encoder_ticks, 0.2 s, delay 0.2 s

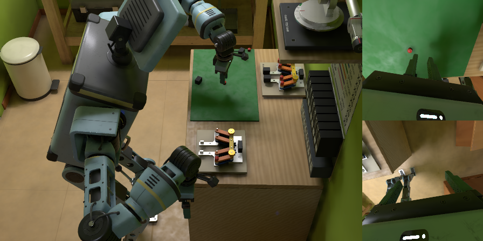R joints 108 87 -69 133 -80 101 -133, 329 -383 221, 0 0 -100, 0 -100 0, 110. L joints 118 60 -107 114 -94 77 -144, 448 300 84, 0 0 -100, -31 -95 0, 26. Torso joints 427. Base. Camera 417 -1182 1563, -7 64 -76, 100 5 -5
3274,3042,1265,3566,1137,3194,535,110,3391,2729,833,3344,981,2921,414,26,427,0,0,2048

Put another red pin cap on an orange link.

3274,3042,1265,3566,1137,3194,535,110,3352,2771,813,3298,954,2876,368,26,427,0,0,2048
